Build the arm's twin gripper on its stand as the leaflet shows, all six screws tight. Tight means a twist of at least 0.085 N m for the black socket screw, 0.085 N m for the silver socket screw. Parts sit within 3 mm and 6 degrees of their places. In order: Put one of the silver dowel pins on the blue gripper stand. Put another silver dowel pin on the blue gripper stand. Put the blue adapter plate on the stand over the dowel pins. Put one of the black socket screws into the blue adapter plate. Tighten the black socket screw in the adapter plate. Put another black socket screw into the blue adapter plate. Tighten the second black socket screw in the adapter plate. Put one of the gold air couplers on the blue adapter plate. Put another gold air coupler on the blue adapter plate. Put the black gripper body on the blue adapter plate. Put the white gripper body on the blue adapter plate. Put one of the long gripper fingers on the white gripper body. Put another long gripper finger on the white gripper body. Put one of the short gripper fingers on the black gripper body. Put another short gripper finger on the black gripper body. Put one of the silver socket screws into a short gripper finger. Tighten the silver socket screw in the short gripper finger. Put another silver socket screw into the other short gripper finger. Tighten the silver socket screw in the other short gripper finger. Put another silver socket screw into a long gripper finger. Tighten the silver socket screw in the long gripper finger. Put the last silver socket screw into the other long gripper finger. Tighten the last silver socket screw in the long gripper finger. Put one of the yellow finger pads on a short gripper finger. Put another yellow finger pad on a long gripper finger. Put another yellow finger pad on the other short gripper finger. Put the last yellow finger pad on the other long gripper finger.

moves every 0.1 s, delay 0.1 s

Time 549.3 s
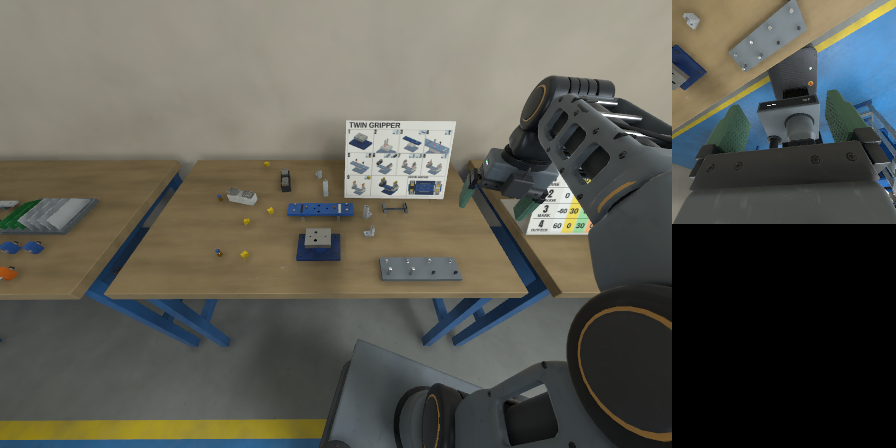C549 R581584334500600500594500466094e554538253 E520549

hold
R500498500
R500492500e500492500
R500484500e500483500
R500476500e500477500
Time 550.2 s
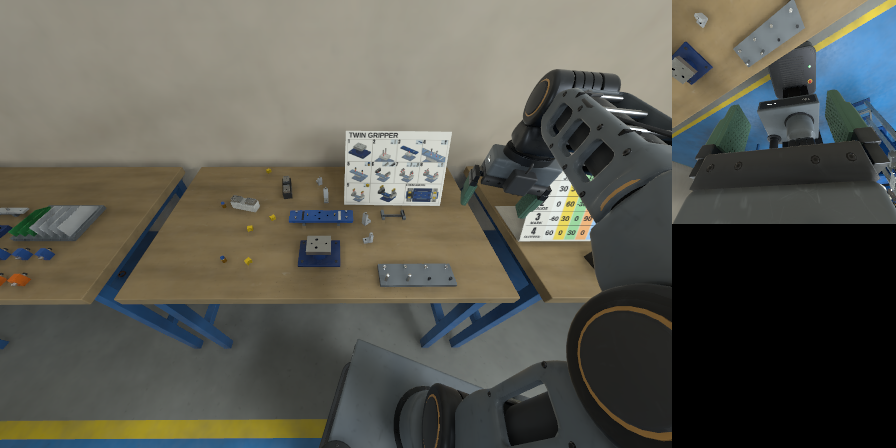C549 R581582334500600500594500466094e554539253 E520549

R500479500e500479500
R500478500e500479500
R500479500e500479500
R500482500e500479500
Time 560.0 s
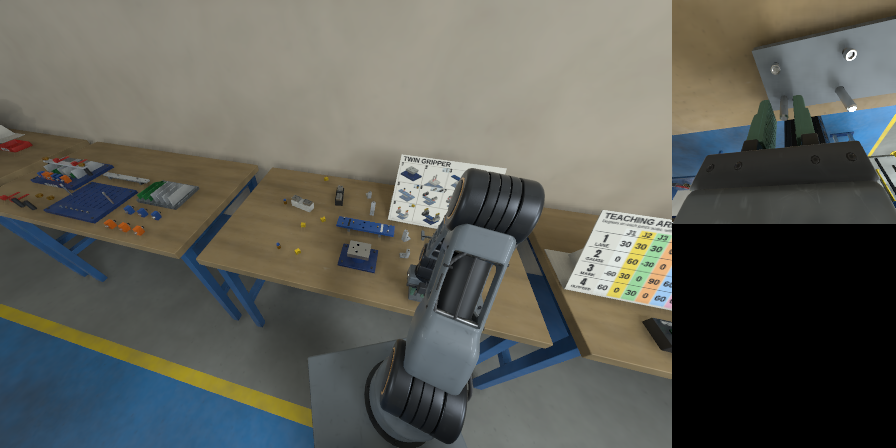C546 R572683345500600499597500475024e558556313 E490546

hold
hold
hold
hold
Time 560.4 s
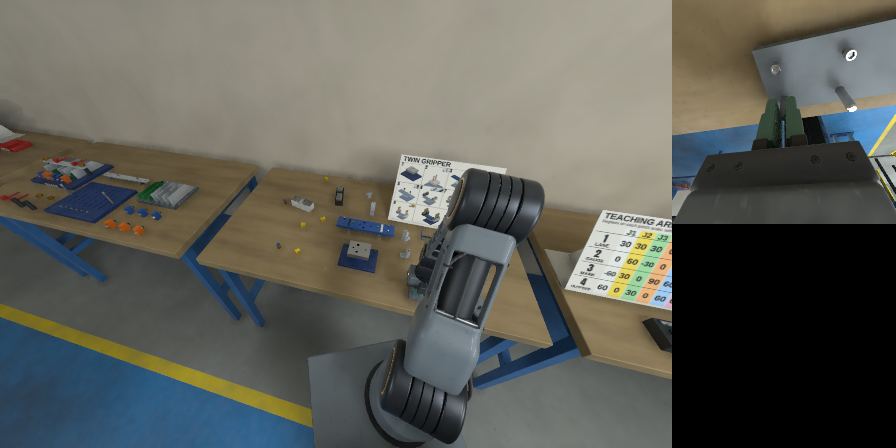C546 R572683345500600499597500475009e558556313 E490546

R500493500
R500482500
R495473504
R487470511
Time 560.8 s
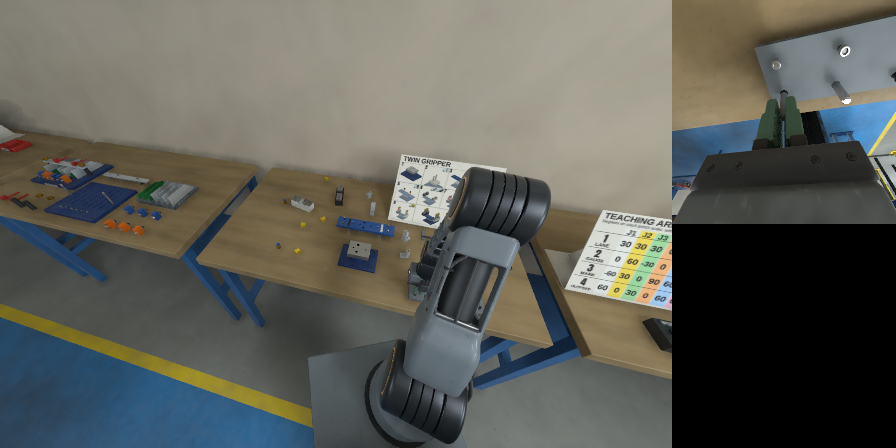C546 R572678345500600500597500475008e556554310 E490546

R477471521
R468474530
R462478536
R460482538
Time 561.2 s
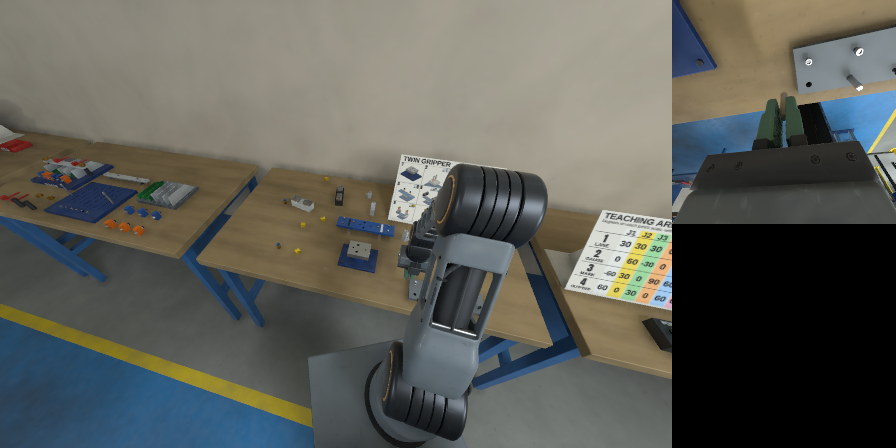C546 R561667355501600499597499475008e549549305 E490546

R460486539
R459489539
R458492540500500501500
R457494541
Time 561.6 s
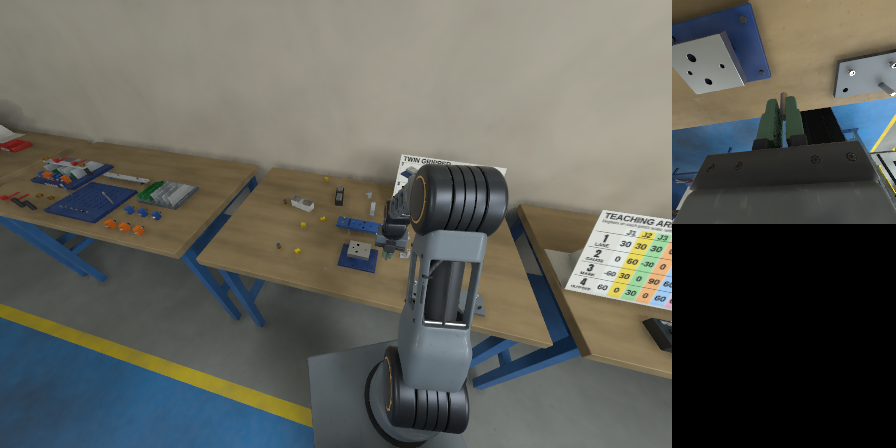C546 R544661371501600499597499475008e541550310 E490546

R459498539
R460503538
R468510531
R480516519
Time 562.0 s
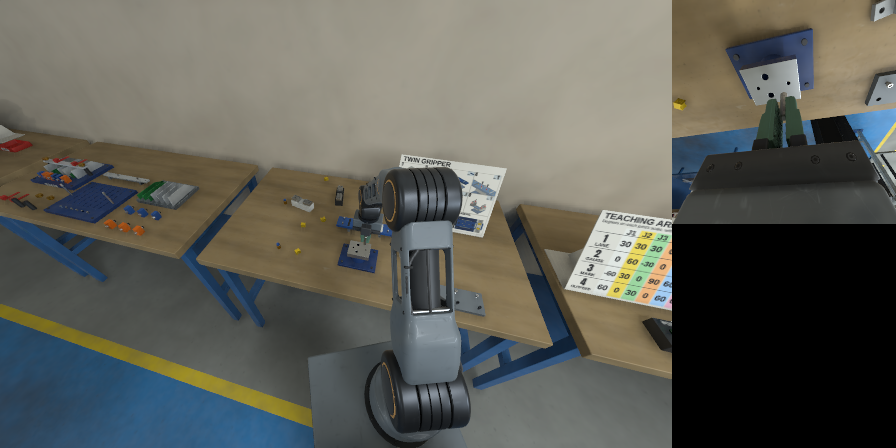C546 R527661387501600499597499475008e534557319 E490546

R492515509
R498508503
hold
hold
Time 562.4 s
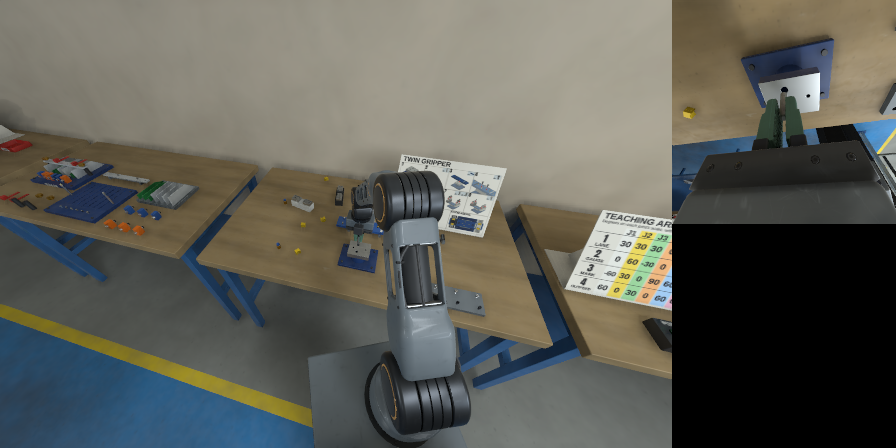C546 R523665390500600499597500475008e531563324 E490546

R501503500
R501506501500499500500
R501508501
R500508500
R500509499
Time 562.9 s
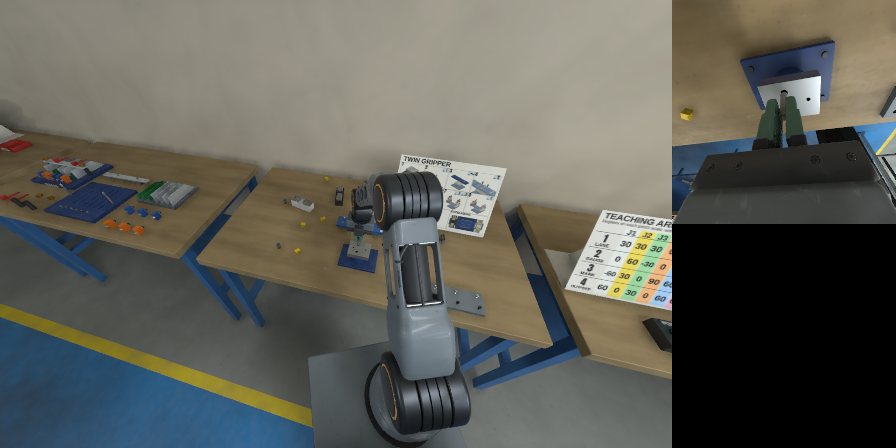C546 R524667390500600499597500476008e531564325 E490546

R500510500
R500511500
R500510500
R500507500
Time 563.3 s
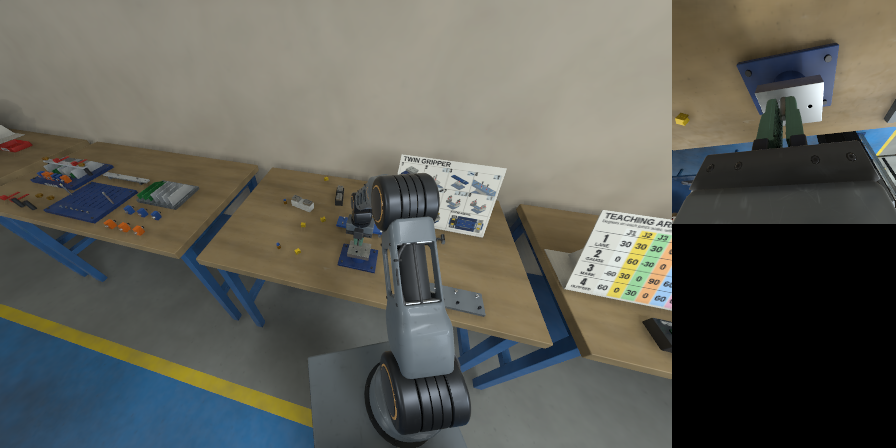C546 R524672390500600499597500476008e531566327 E490546

hold
hold
R500502500500500500516
hold
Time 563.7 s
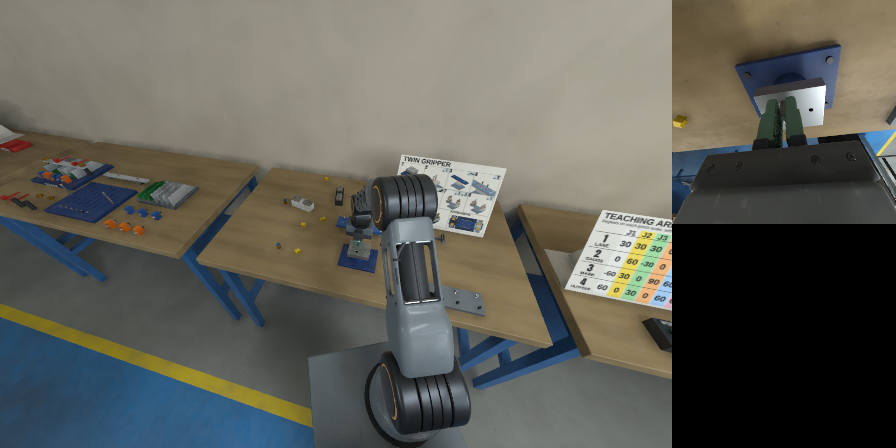C546 R524673390500600499597500476008e531566328 E490546

hold
hold
hold
hold
R500493500
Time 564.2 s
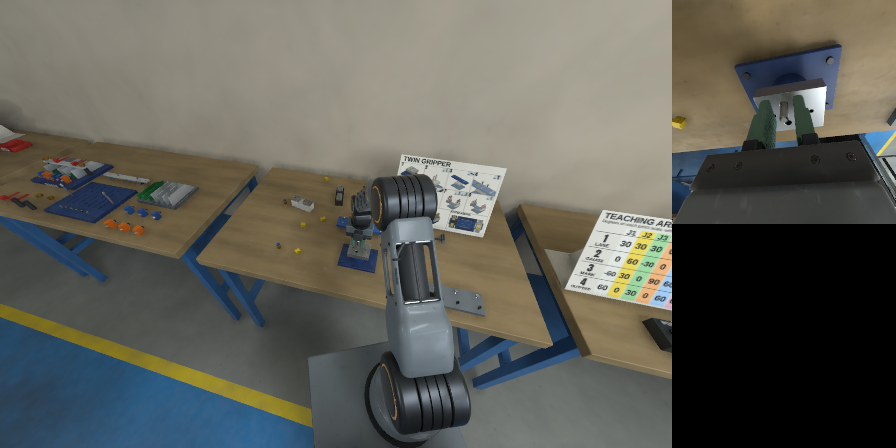C546 R524673390500600499597500476024e531567328 E490546

R500482500
R506474496
R516474488
R528479479
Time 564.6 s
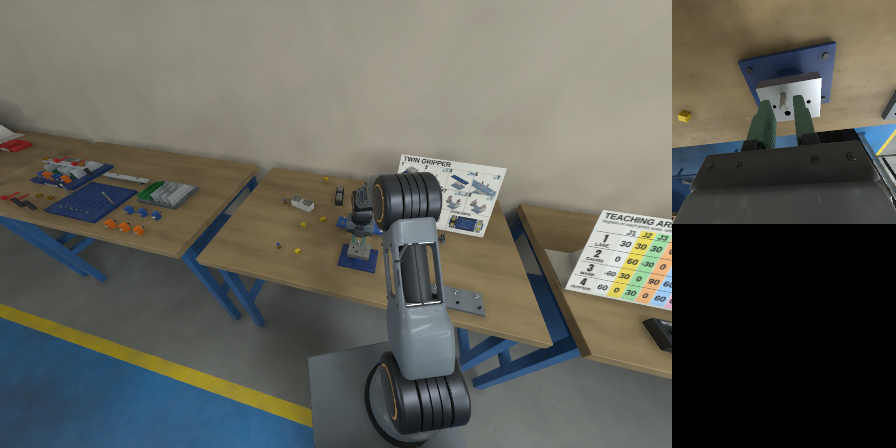C546 R524667390500600499597500476024e532563325 E490546

R538486471
R545493466
R547498464
R547502463
